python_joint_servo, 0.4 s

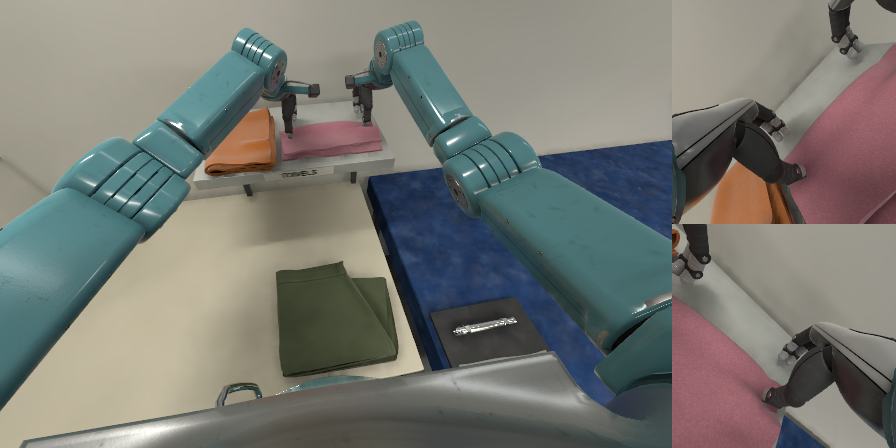R joints 74 5 -28 45 21 -69 13, 717 -164 357, 11 1 -99, 99 7 11, 51, tips 15 10 124, 21 77 125, 4 77 125. L joints 81 -4 -53 41 30 -66 34, 694 24 357, 12 -1 -99, -99 9 -12, 52, tips 14 -10 124, 21 -77 125, 4 -77 125. Torso joints 432. Base. Head -8 52. Camera 107 -10 682, 61 -8 -79, -14 -99 0
right.servo_j([1.296, 0.088, -0.493, 0.794, 0.367, -1.201, 0.228])
right.gripper.move(0.051)
right.move_thumb(0.015, 0.010, 0.124)
right.move_index(0.021, 0.077, 0.125)
right.move_middle(0.004, 0.077, 0.125)
left.servo_j([1.415, -0.076, -0.928, 0.710, 0.515, -1.152, 0.590])
left.gripper.move(0.052)
left.move_thumb(0.014, -0.010, 0.124)
left.move_index(0.021, -0.077, 0.125)
left.move_middle(0.004, -0.077, 0.125)
torso.move(0.432)
base.move(0.000, 0.000, 0.000)
head.move(-0.139, 0.909)

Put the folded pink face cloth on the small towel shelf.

right.servo_j([1.302, 0.089, -0.491, 0.801, 0.368, -1.213, 0.229])
right.gripper.move(0.050)
right.move_thumb(0.015, 0.013, 0.124)
left.servo_j([1.443, -0.066, -0.980, 0.707, 0.570, -1.154, 0.605])
left.gripper.move(0.049)
left.move_thumb(0.016, -0.014, 0.124)
